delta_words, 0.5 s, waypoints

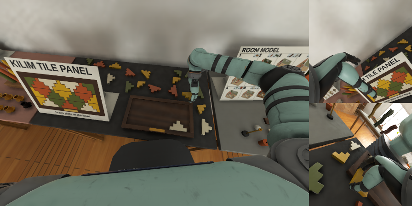R 215 505 316, 1 100 2, -4 2 -100, 47, tips 13 10 105, 18 69 105, 3 70 106. L -394 111 253, 0 100 0, 8 0 -100, 81, tips 13 10 103, 18 -89 104, 3 -90 105. Base. Head -5 56. Camera 570, 1 88 47, 100 -1 0

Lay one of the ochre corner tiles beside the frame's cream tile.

R left 21 down 2 near 125 tipnear 1 cw 5 close 14t503533491i499477495m500487497 L right 0 B500500500
